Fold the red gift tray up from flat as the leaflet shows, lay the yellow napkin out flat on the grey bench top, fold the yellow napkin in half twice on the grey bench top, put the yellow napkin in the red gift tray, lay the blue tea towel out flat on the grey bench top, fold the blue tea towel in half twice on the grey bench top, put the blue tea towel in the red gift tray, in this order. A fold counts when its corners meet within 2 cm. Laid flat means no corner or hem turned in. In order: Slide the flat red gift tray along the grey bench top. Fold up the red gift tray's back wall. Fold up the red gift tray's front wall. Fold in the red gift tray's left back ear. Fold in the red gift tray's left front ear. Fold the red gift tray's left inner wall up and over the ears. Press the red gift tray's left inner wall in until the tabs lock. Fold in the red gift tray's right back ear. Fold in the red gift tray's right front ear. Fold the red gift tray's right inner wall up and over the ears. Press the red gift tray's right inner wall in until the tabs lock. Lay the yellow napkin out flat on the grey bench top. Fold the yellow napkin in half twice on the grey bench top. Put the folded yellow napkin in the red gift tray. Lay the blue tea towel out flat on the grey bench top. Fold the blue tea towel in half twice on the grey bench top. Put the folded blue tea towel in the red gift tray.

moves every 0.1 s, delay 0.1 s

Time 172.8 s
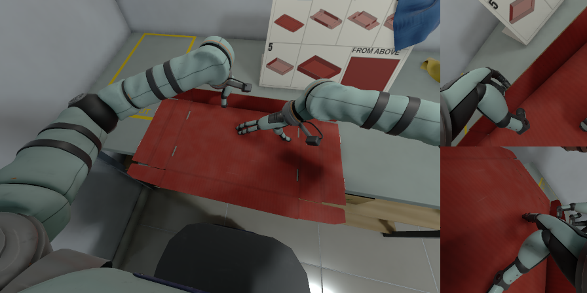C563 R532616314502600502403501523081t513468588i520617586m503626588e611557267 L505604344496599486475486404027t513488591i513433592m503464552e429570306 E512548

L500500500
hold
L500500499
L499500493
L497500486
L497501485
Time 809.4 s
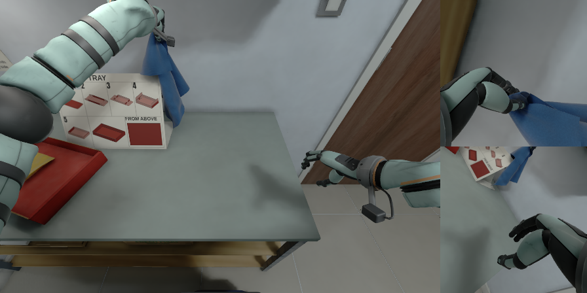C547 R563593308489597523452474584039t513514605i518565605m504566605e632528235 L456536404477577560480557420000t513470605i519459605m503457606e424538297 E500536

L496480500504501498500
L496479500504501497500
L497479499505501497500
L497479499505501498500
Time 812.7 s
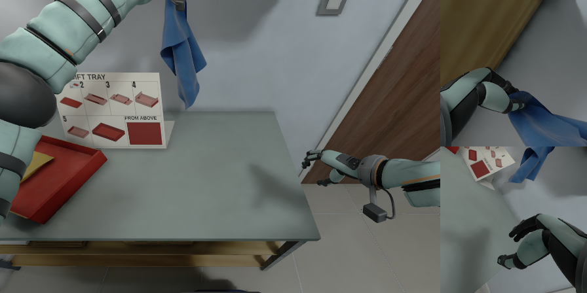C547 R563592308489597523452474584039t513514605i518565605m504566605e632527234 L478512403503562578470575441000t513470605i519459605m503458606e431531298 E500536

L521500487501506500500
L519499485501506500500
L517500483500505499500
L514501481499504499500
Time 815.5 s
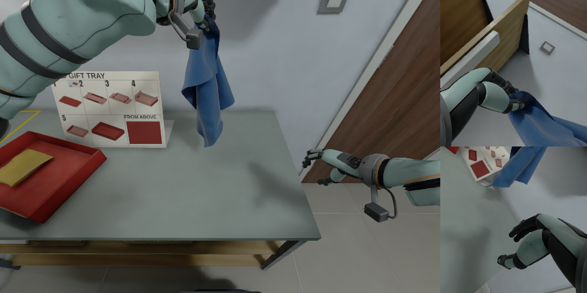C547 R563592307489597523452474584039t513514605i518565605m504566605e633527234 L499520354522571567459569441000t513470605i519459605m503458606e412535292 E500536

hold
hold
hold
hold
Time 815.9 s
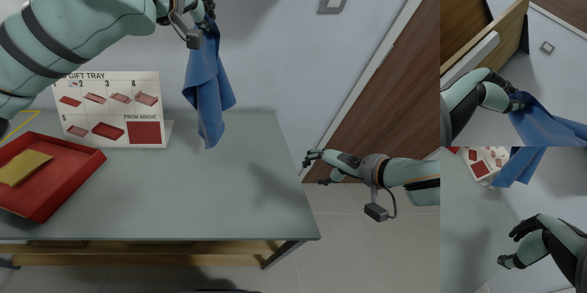C547 R563592307489597523452474584039t513514605i518565605m504566605e633527234 L499520354522571567459569441000t513470605i519459605m503458606e412535292 E500536

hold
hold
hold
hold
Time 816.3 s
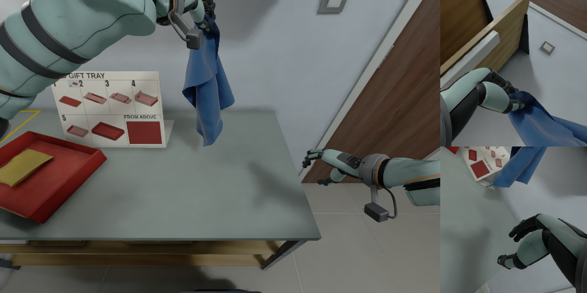C547 R563592307489597523452474584039t513514605i518565605m504566605e633527234 L499520354522571567459569441000t513470605i519459605m503458606e412535292 E500536

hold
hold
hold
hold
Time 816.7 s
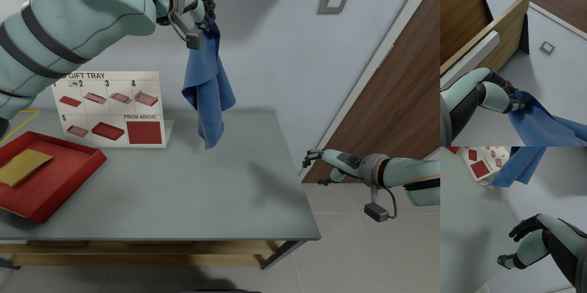C547 R563592307489597523452474584039t513514605i518565605m504566605e633527234 L499520354522571567459569441000t513470605i519459605m503458606e412535292 E500536

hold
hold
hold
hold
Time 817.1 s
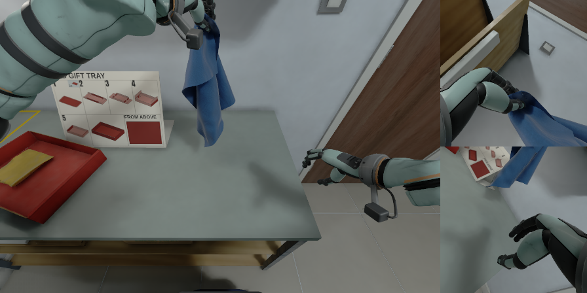C547 R563592307489597523452474584039t513514605i518565605m504566605e633527234 L499520354522571567459569441000t513470605i519459605m503458606e412535292 E500536

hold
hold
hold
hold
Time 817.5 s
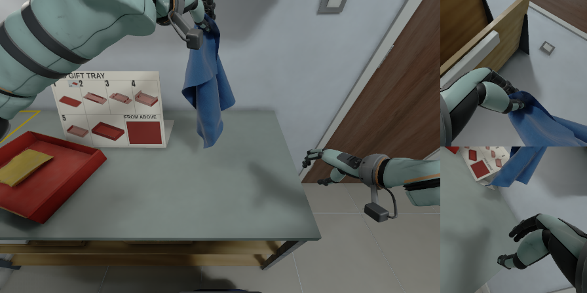C547 R563592307489597523452474584039t513514605i518565605m504566605e633527234 L499520354522571567459569441000t513470605i519459605m503458606e412535292 E500536

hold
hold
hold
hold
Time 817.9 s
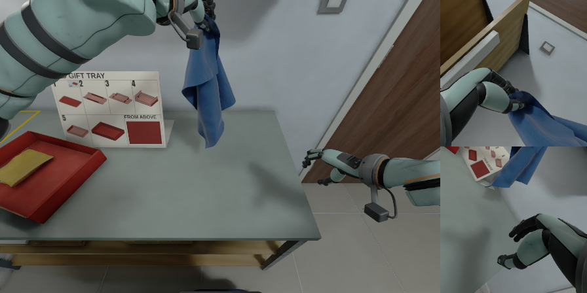C547 R563592307489597523452474584039t513514605i518565605m504566605e633527234 L499520354522571567459569441000t513470605i519459605m503458606e412535292 E500536

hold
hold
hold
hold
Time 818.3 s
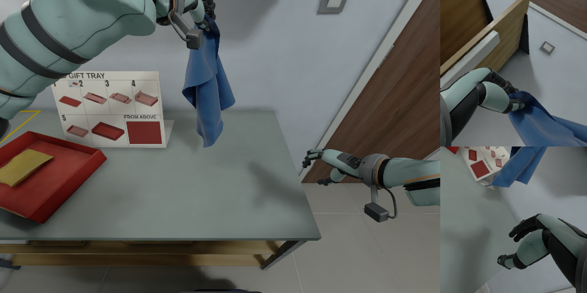C547 R563592307489597523452474584039t513514605i518565605m504566605e633527234 L499520354522571567459569441000t513470605i519459605m503458606e412535292 E500536

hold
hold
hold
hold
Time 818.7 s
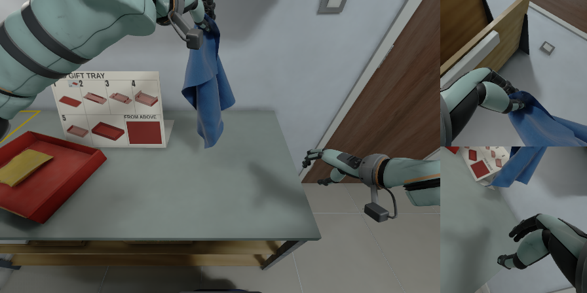C547 R563592307489597523452474584039t513514605i518565605m504566605e633527234 L499520354522571567459569441000t513470605i519459605m503458606e412535292 E500536

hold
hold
R496496502500501502500t500501500i500499500m500499500 L498498497500502500500
R492493505499503505500 L496498495500505500500
R489490508498505508500 L493499494500508500500
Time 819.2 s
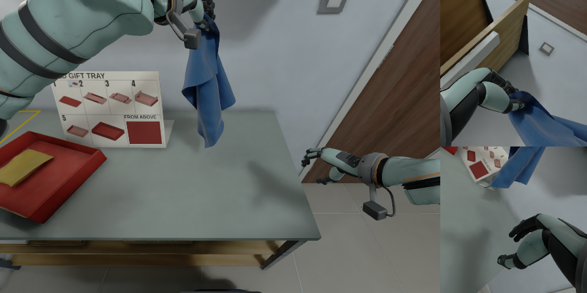C547 R561591309486596523455473585038t513514605i518564605m504565605e632527235 L498520353525571566456569443000t513470605i519459605m503458606e410536292 E500536

R486487511498506510500m500499500 L492499493500509500500
R484487512498506510500 L491498492500510500500
R484488511497506510500 L491498492500511500500
R485488511497507511500 L492499492500511500500
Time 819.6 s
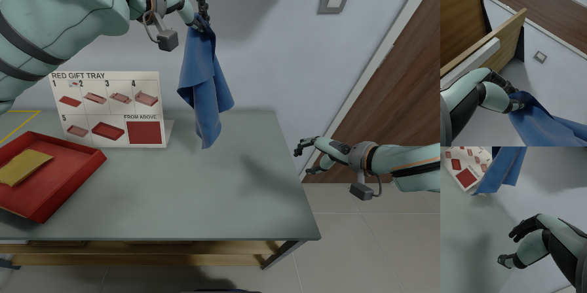C547 R555586314473594520467471590037t513514605i518564605m504564605e631526242 L495520350534571562448569450000t513470605i519459605m503458606e404537288 E500536

R486488512498507511500 L493498491500511500500
R486487512498506511500 L492499491500510500500
R485487512498506511500 L492499491500510500500
R485487511498507511500 L493498491500511500500
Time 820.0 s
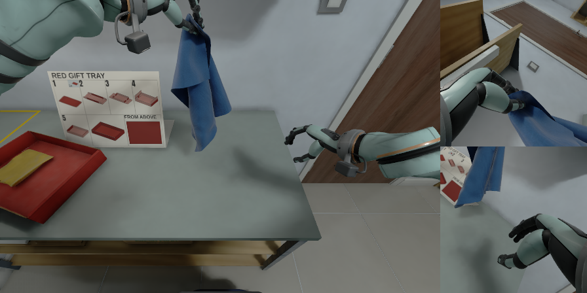C547 R548581320460589520481471594037t513514605i518564605m504564605e628526248 L492520346543571556441569459000t513470605i519459605m503458606e398538284 E500536

R486487511498507511500 L493498492499511499500
R486488511498506511500 L493498492499511499500
R486488511498506510500 L493498492500510500500
R486488511498507510500 L494498493500508500500m501509495e496503497
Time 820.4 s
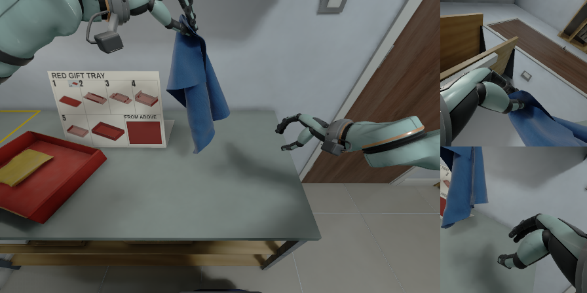C547 R542576325449583521494472596037t513514605i518564605m504564605e627526253 L490520343551571549436569467000t513470605i519459605m503458606e396539282 E500536

R486488511498507511500 L495499495500506500500
R486488511498507511500e491500516
R486487511497506511500 L500498498500501500500
R485488511497506511500 L500498498
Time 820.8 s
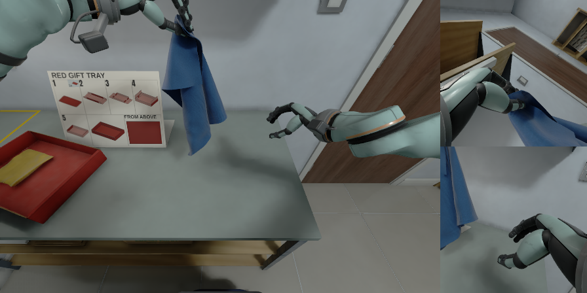C547 R535570331437574524510477597037t513514605i518564605m504564605e623526261 L488519341555571545434569472000t513470605i519459605m504458606e394540281 E500536

R485489511498507510500
R488490509499505508500
R491492506499504506500
R496496502500502504500
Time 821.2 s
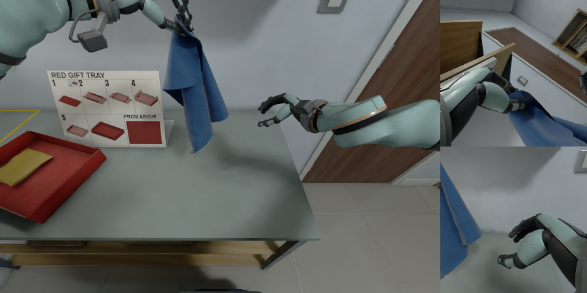C547 R529566335431567527519482596037t513514605i518564605m504564605e620527265 L488519341555571545434569472000t513470605i519459605m504458606e394540281 E500536

R499498499
hold
R500498499
hold
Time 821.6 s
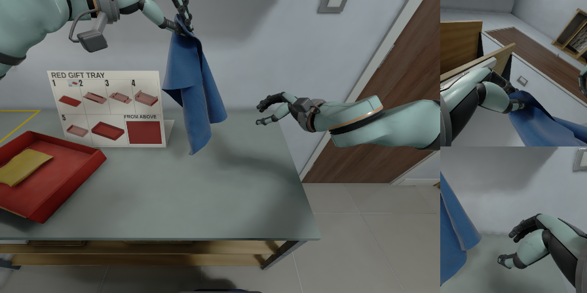C547 R529566336429565527521482596037t513514605i518564605m504564605e620528267 L488519341555571545434569472000t513470605i519459605m504458606e394540281 E500536

hold
hold
L501499499
hold
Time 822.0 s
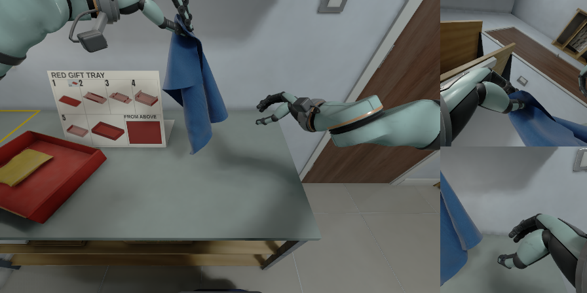C547 R529566336429565527521482596037t513514605i518564605m504564605e620528267 L488519341555571545434569472000t513470605i519459605m504458606e394540281 E500536

hold
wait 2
R499501497502501498500 L500496498500497500500
R498503496505502496500 L500494499501494500500
R497505494509502494500 L500493499501491500500
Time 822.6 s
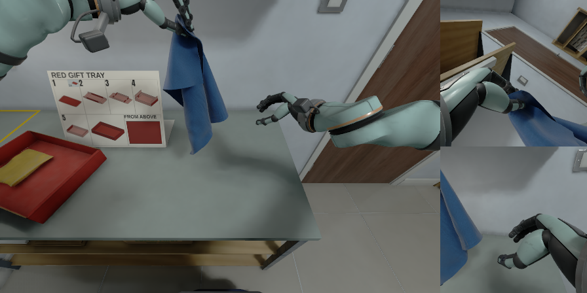C547 R529566336430566529521480596037t513514605i518564605m504564605e620528267 L489519341554571546434569471000t513470605i519459605m504458606e394539281 E500536

R497508492512502492500 L500491498501489499500
R496508491512502492500 L500490498501488499500
R495508492512503492500 L501491498501488499500
R495509493513503492500 L501491498501488499500
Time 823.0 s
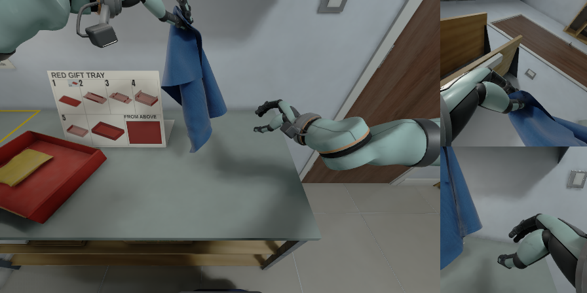C547 R527570333440567543521461590037t513515605i518564605m504564605e618534272 L488516342545569556441570460000t513470605i519459605m504458606e394534280 E500536

R496509493513503492500e494524512 L500491499501488499500
R496508492512503492500e495529511 L500490499501488499500
R495508491512502492500e493531510 L500490498501487500500
R493509491512502492500e492534510 L500491498501487500500
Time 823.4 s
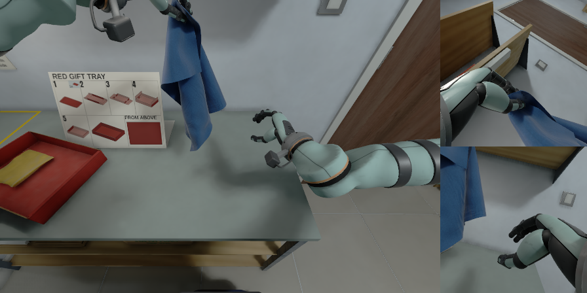C547 R526575331451565558518442580037t513515605i518564605m504564605e615545276 L488513343535568564451572451000t513470605i519459605m504458606e397531282 E500536

R492508492513503493500 L500490499501488499500
R490509492513502494500 L500491500501488499500
R488508492513501494500 L499490499501488499500
R487508491514499495500 L499491498501487499500
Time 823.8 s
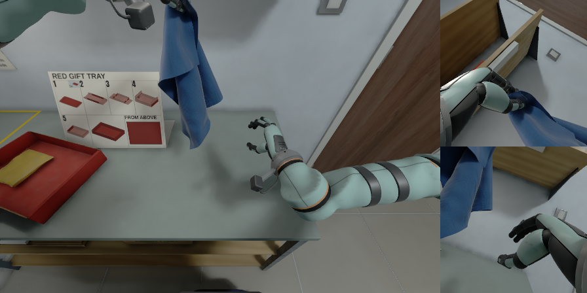C547 R522579328459557571513427566037t513515605i518564605m504564605e610558281 L488509343523567570461573444000t513470605i519459605m504458606e401527284 E500536

R486509490515498496500 L500491498501487500500
R485509490515498497500 L501491499501488500500
R483509490514497497500 L501491499501488499500
R482509490514497497500 L500490499501487499500
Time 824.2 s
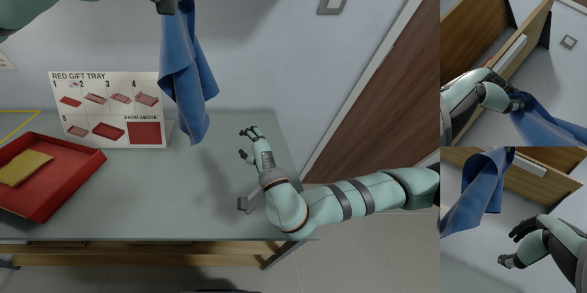C547 R516583325461542582507413549037t513515605i518564605m504564605e604569283 L487506344510566574473574438000t513470605i519459605m504458606e408522286 E500536

R481508490514497497500 L500491499501487499500
R482509491515498497500e480513507 L501491499501488500500
R482509491515498497500 L501491499501488500500
R481509490514497497500 L501492499501490499500
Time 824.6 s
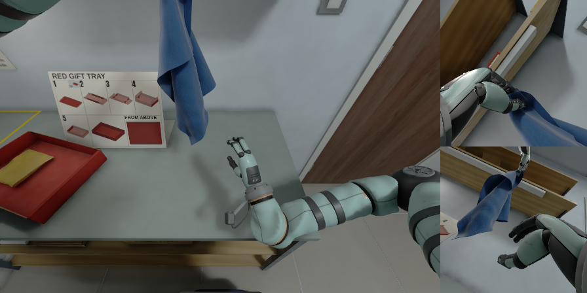C547 R509587322460528587502405531037t513515605i518564605m504564605e597574286 L487503344499565576485575436000t513470605i519459605m504458606e413519287 E500536

R481509490513497497500 L501494499501493500500
R484506492511498497500 L500496498501496500500
R489504494508498498500 L500498498
R494501496504499499500
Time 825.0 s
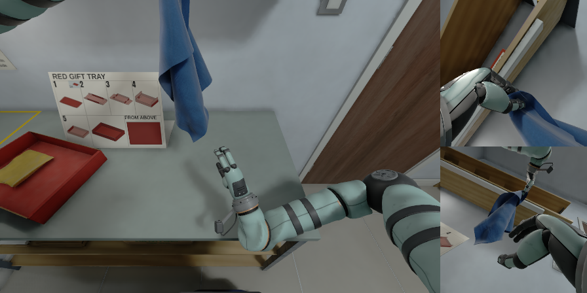C547 R500590318457511590496401510037t513515605i518564605m504564605e588580287 L487501345490564576493576435000t513470605i519459605m504458606e418516288 E500536

R498499498
hold
hold
hold
